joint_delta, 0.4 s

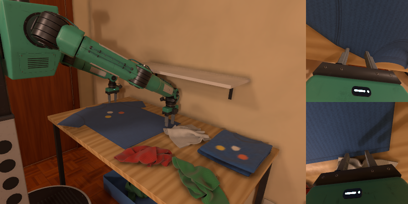R joints 60 25 -79 38 74 -67 -76, 729 -343 32, 0 -1 -100, 100 0 0, 50. L joints 60 21 -84 37 76 -66 -72, 731 293 24, -1 1 -100, -100 -1 1, 50. Torso joints 779. Base. Camera -249 -1100 584, 69 65 -32, 69 -72 4

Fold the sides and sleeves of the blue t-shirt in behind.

R495487503473501509485500 L494489503477500508488500 B500500500
